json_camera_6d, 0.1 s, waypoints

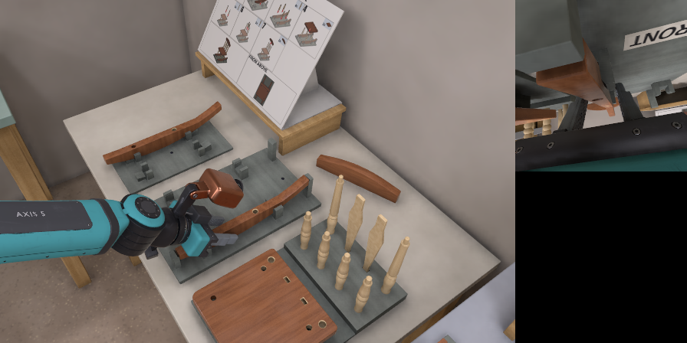R -69 122 941, 63 14 77, -55 -61 57, 44. Base. Camera 1514, 0 -68 -73
{"arm": {"position": [-0.069, 0.122, 0.941], "rotation": [-0.547, 0.780, 0.305, -0.554, -0.610, 0.566], "gripper": 0.044}, "base": [0.000, 0.000, 0.000]}

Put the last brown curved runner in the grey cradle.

{"arm": {"position": [-0.071, 0.116, 0.933], "rotation": [-0.545, 0.780, 0.307, -0.554, -0.610, 0.566], "gripper": 0.044}, "base": [0.000, 0.000, 0.000]}
